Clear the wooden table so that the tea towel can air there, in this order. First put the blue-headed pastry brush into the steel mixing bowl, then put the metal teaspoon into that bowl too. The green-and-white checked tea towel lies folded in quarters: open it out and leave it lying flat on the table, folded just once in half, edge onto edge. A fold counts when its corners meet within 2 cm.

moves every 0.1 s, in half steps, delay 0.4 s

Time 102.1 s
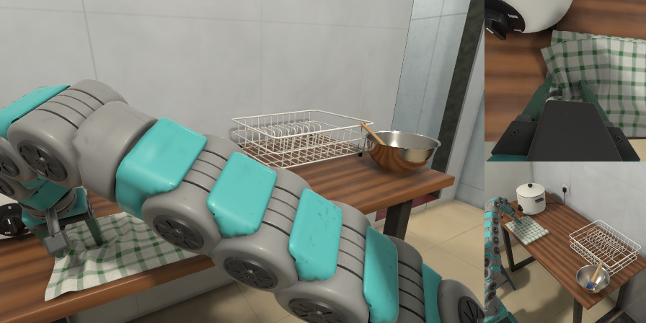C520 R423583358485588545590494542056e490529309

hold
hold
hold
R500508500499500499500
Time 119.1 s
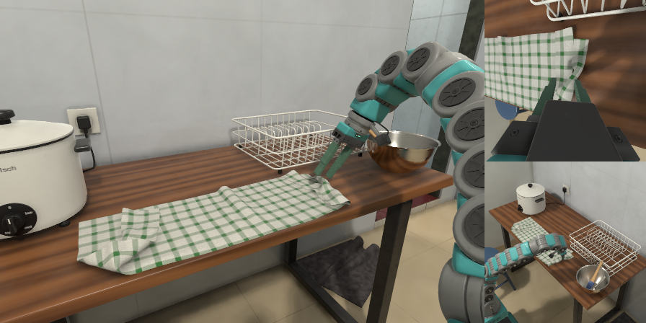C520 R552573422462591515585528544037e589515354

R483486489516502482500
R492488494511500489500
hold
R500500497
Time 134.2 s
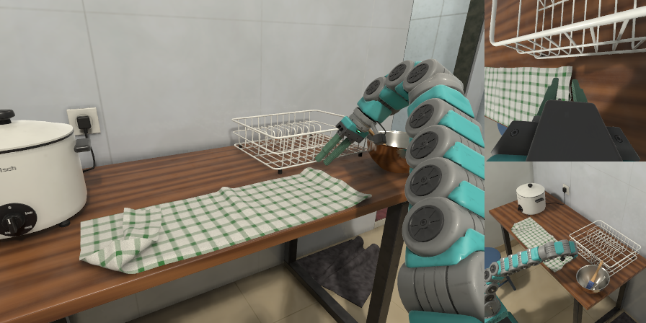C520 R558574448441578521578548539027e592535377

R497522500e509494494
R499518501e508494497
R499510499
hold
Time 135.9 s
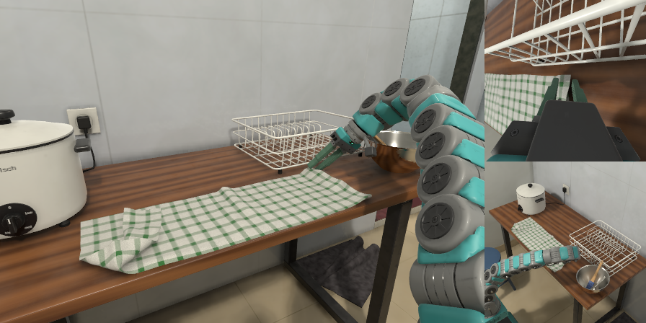C520 R553580449437575521576553538027e595532374

R501498499500500500473
hold
hold
hold
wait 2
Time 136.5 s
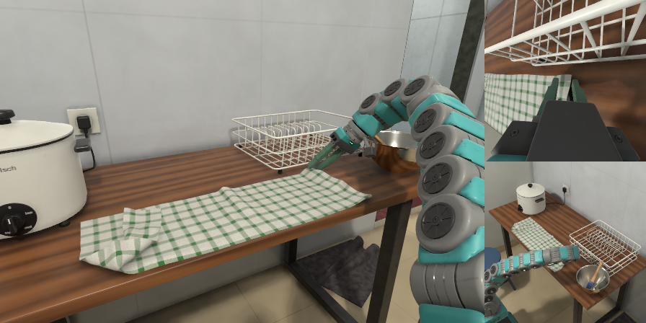C520 R553580449437575521576553538027e595532374

hold
hold
hold
hold
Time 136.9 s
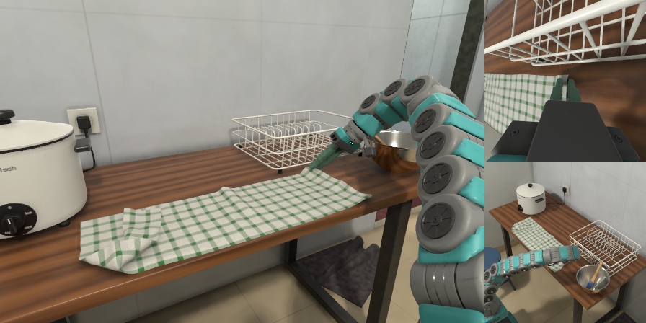C520 R553580449437575521576553538002e595532374

hold
hold
hold
R499498499
R497498497
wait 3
R499484499
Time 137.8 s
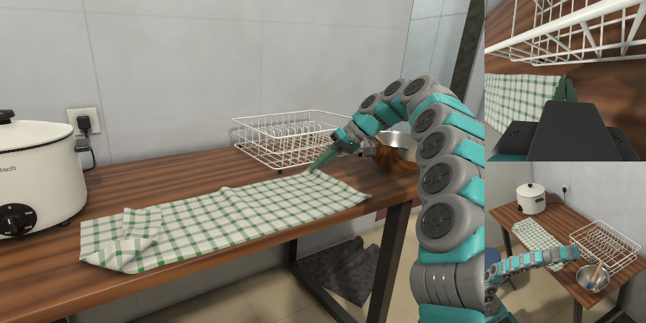C520 R553580449437575521576553538002e595532374

R497472497501500499500
R494468494504500493500
R490472490506498489500
R489474489507498487500
R492480489507500487500
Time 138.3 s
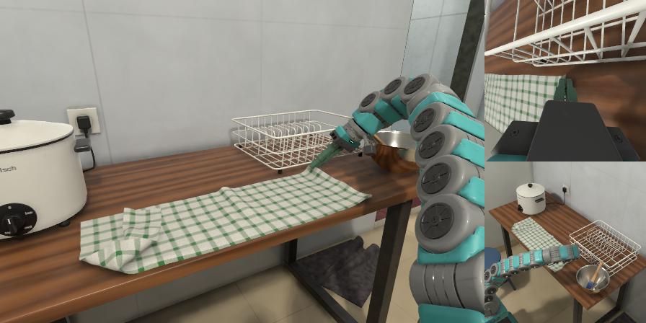C520 R553577449438575521576552538002e594531374

R494486491
hold
hold
hold
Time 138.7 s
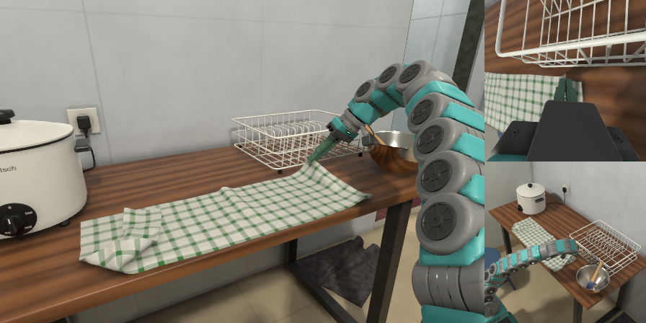C520 R551572447445580524580543541002e590525370

R510510501
R517524506499500501500
R520528509499500504500
R518526507499500504500
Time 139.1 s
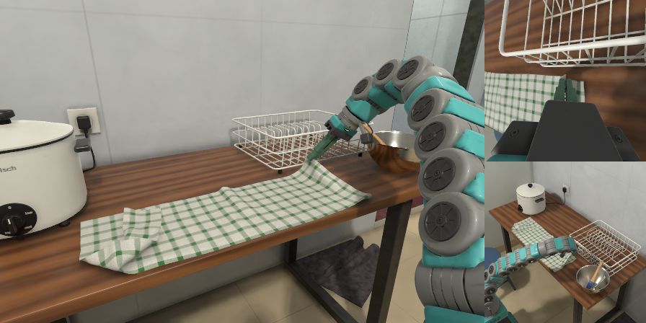C520 R550571447445580525581542541002e589524370

R514522503
R510518501499500501500
R508516500499500501500
R508516500
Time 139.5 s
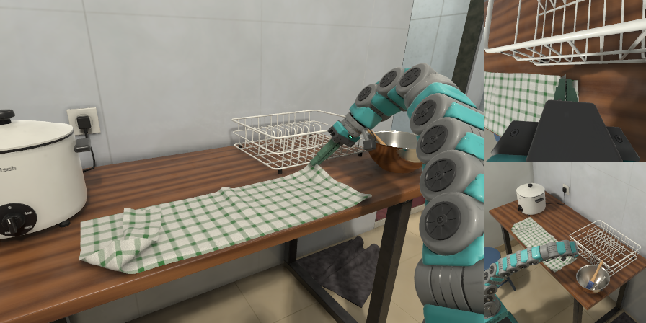C520 R555578449443579524580545541002e593528372

R506508500499500501500
hold
hold
hold
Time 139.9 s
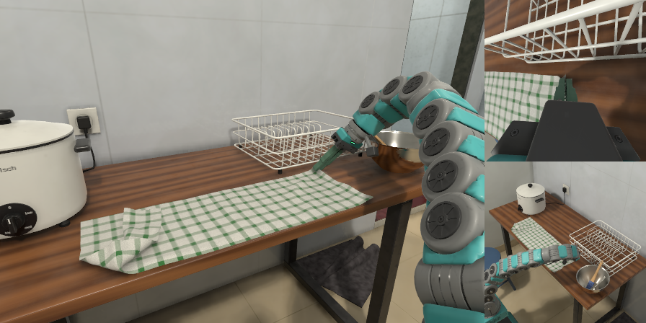C520 R556582450442578523579546540002e595530373

R499500499500500500514
hold
hold
hold
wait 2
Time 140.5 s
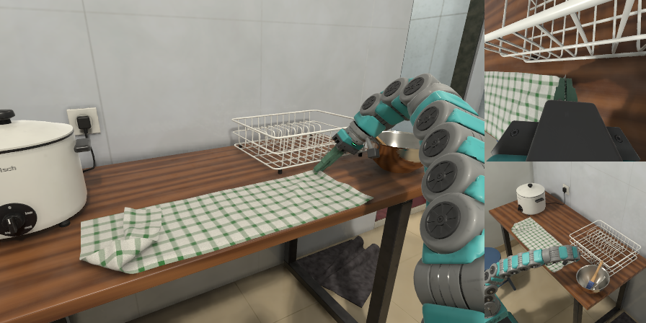C520 R557582450442578523579547540002e595530373

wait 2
R508496497
R516480493
R517462480503500494500
R509450463503500486500
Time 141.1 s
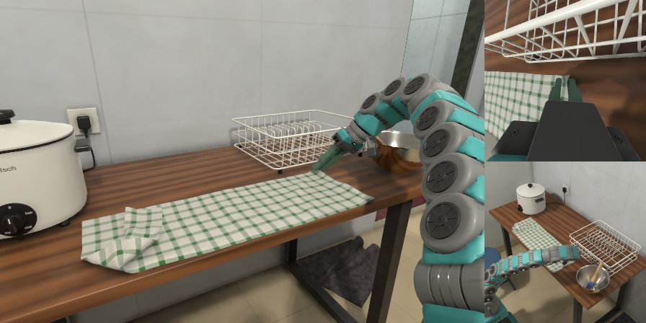C520 R556581449442578523579547540015e595530373

R496450448503498477500
R485460436504496470500
R476468431504496465500
R476468431504496465500
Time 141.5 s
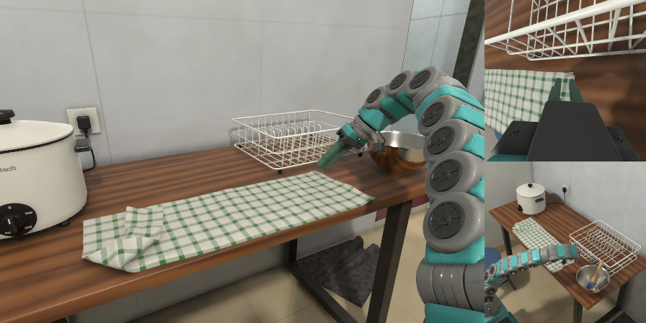C520 R559574445446581524581543540016e595525368

R479474439503496469500
R486476452501498476500
R492486469501498484500
R497492486
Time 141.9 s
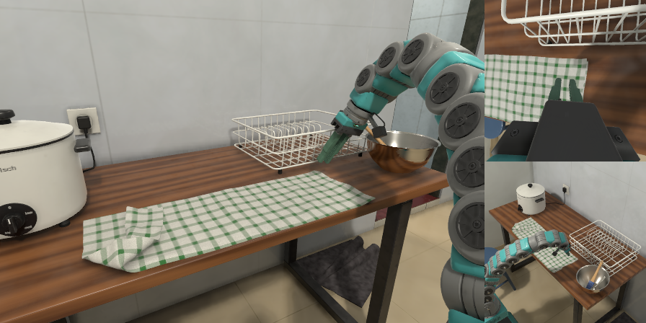C520 R554566429469591526588517544016e584511353

R499496496499500499500
hold
R501500499
hold
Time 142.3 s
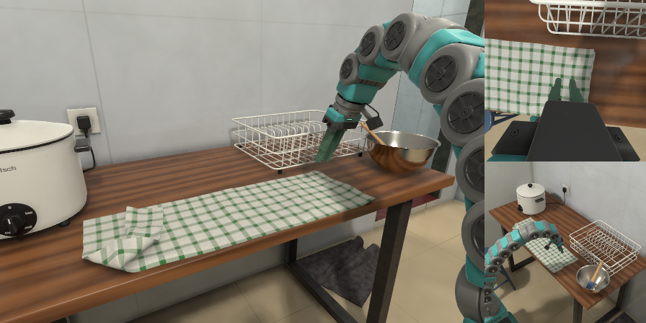C520 R552564424478594528589508545016e577506346

hold
hold
hold
R494510508501500499540
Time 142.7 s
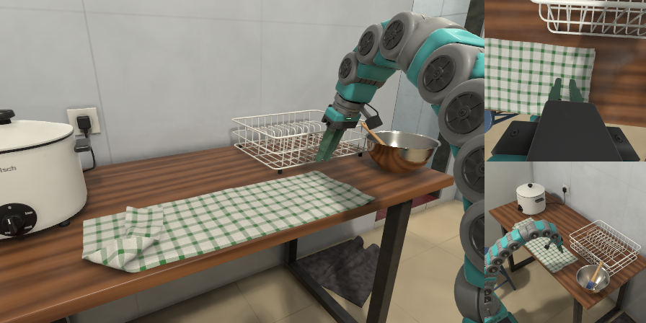C520 R552564424478594527589508545016e577506346

R487524521503500497540
R479538535507500496540
R474544542509500494540
R474544542509500494540
R479540538507500496540
R487530524506500497536
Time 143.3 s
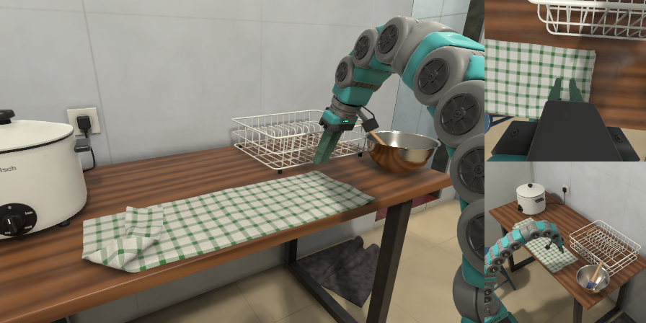C520 R550568428479594528589506545022e574508349

R494524511
R497518506
R499518504
R500516500
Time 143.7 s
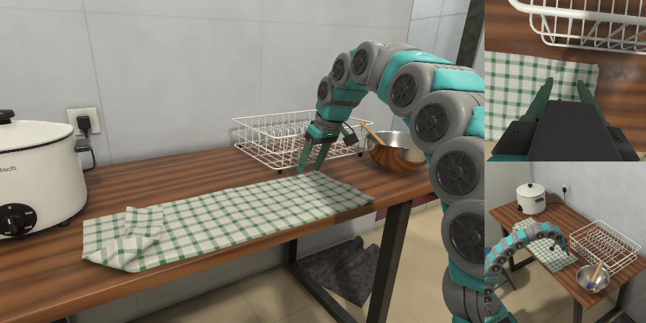C520 R545578436483593532589501545058e569513354

R501514499
R501508499
hold
hold
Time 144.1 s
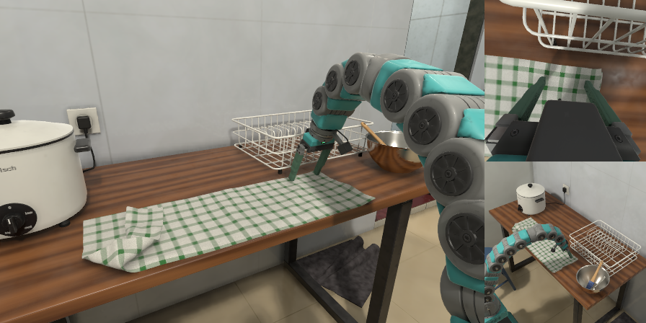C520 R544583438483593533589500545080e568514355

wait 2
R500504503
R499504507500498500500
R496504510500496500500
R496502513500496500500
